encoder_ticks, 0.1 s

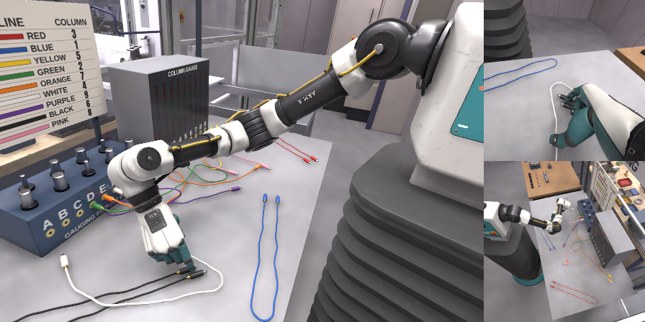R joints 6 47 88 83 -99 -55, 316 -396 30, -40 4 -92, 38 92 -12, 51, tips 15 2 124, 15 92 125, 6 43 74, -10 40 66, -21 39 59. Torso joints 430. Base. Camera 583 -34 515, -67 -56 -48, -67 74 8
2113,2584,3054,2993,916,1420,51,15,2,124,15,92,125,6,43,74,-10,40,66,-21,39,59,430,0,0,2048

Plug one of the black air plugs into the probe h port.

2117,2566,3043,2974,915,1412,51,16,2,124,15,92,125,6,43,74,-10,40,66,-21,39,59,430,0,0,2048
